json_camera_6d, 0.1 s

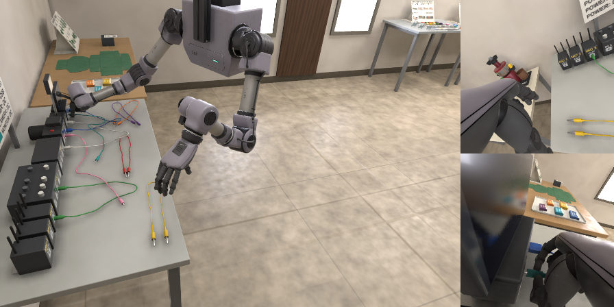R -851 -204 1719, -40 80 45, -11 -53 84, 0, tips 14 35 107, 22 54 109, 5 45 63, -12 43 56, -28 40 51. L -173 80 980, -6 82 57, 67 -39 63, 96, tips 15 12 123, 26 -106 124, 5 -106 125, -16 -106 122, -40 -102 103. Base. Camera 897, 6 -82 -57
{"right": {"position": [-0.851, -0.204, 1.719], "rotation": [-0.912, -0.286, -0.294, -0.107, -0.525, 0.844], "gripper": 0.000, "thumb": [0.014, 0.035, 0.107], "index": [0.022, 0.054, 0.109], "middle": [0.005, 0.045, 0.063], "ring": [-0.012, 0.043, 0.056], "little": [-0.028, 0.040, 0.051]}, "left": {"position": [-0.173, 0.080, 0.980], "rotation": [-0.737, -0.424, 0.527, 0.673, -0.388, 0.629], "gripper": 0.096, "thumb": [0.015, 0.012, 0.123], "index": [0.026, -0.106, 0.124], "middle": [0.005, -0.106, 0.125], "ring": [-0.016, -0.106, 0.122], "little": [-0.040, -0.102, 0.103]}, "base": [0.000, 0.000, 0.000]}

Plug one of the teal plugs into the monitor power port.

{"right": {"position": [-0.855, -0.204, 1.715], "rotation": [-0.913, -0.291, -0.287, -0.099, -0.525, 0.845], "gripper": 0.000, "thumb": [0.019, 0.052, 0.098], "index": [0.021, 0.039, 0.099], "middle": [0.005, 0.045, 0.062], "ring": [-0.012, 0.043, 0.056], "little": [-0.027, 0.040, 0.051]}, "left": {"position": [-0.174, 0.080, 0.979], "rotation": [-0.737, -0.424, 0.526, 0.673, -0.388, 0.630], "gripper": 0.096, "thumb": [0.015, 0.012, 0.123], "index": [0.026, -0.105, 0.124], "middle": [0.005, -0.106, 0.125], "ring": [-0.016, -0.106, 0.122], "little": [-0.040, -0.102, 0.103]}, "base": [0.000, 0.000, 0.000]}
